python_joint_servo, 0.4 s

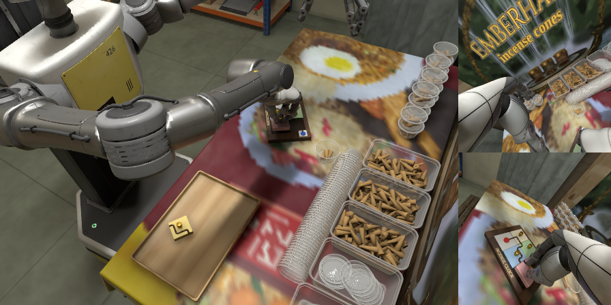R joints 105 28 -93 89 -92 41 -145, 551 170 56, 0 0 -100, 58 81 0, 2, tips 17 40 134, 26 59 136, 6 57 135, -11 46 60. L joints 84 63 -37 113 77 -106 62, 625 231 324, 0 0 -100, -100 0 0, 104, tips 9 10 133, 25 -112 135, 7 -113 135, -11 -113 131. Torso joints 467. Camera 772 -470 754, -33 53 -78, 89 45 -8
right.servo_j([1.841, 0.490, -1.620, 1.557, -1.611, 0.711, -2.530])
right.gripper.move(0.002)
right.move_thumb(0.017, 0.040, 0.134)
right.move_index(0.026, 0.059, 0.136)
right.move_middle(0.006, 0.057, 0.135)
right.move_ring(-0.011, 0.046, 0.060)
left.servo_j([1.461, 1.095, -0.644, 1.980, 1.338, -1.845, 1.085])
left.gripper.move(0.104)
left.move_thumb(0.009, 0.010, 0.133)
left.move_index(0.025, -0.112, 0.135)
left.move_middle(0.007, -0.113, 0.135)
left.move_ring(-0.011, -0.113, 0.131)
torso.move(0.467)

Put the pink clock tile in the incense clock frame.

right.servo_j([1.853, 0.500, -1.643, 1.598, -1.689, 0.666, -2.437])
right.gripper.move(0.000)
right.move_thumb(0.013, 0.052, 0.130)
right.move_index(0.023, 0.047, 0.131)
right.move_middle(0.007, 0.056, 0.134)
right.move_ring(-0.011, 0.045, 0.061)
left.servo_j([1.461, 1.095, -0.644, 1.979, 1.338, -1.845, 1.085])
